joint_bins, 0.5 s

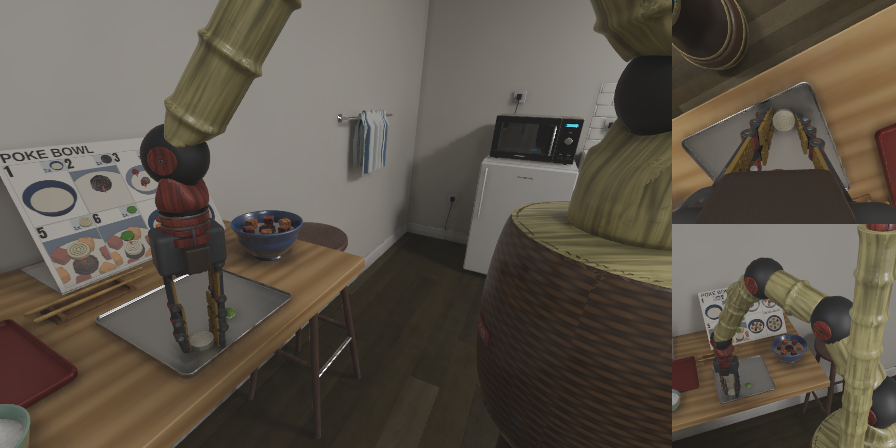R joints -8 36 32 78 0 34 -127, 654 84 886, 0 0 -100, 71 70 0, 36. Torso joints 330. Base. Camera 391 498 1242, 12 -93 -35, -99 -13 2

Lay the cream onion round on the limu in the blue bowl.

130 116 126 134 128 136 126 62 128 128 128 128
